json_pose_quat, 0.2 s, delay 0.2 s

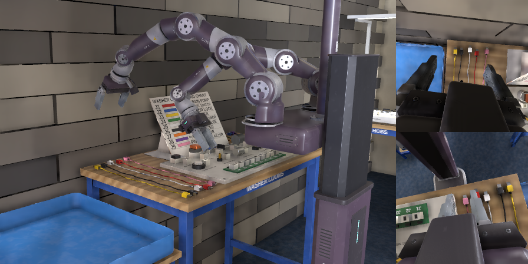R 285 186 129, -66 1 -75, 2 100 0, 32. L 666 333 255, 54 -5 -84, -9 -100 0, 94. Base. Camera -652 1317 479, 65 -74 -20, -75 -66 1
{"right": {"position": [0.285, 0.186, 0.129], "rotation": [0.352, -0.009, -0.936, -0.004], "gripper": 0.032}, "left": {"position": [0.666, 0.333, 0.255], "rotation": [0.013, 0.959, -0.041, 0.282], "gripper": 0.094}, "base": [0.000, 0.000, 0.000]}

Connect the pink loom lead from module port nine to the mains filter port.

{"right": {"position": [0.284, 0.186, 0.106]}, "left": {"position": [0.666, 0.333, 0.233]}, "base": [0.000, 0.000, -0.001]}
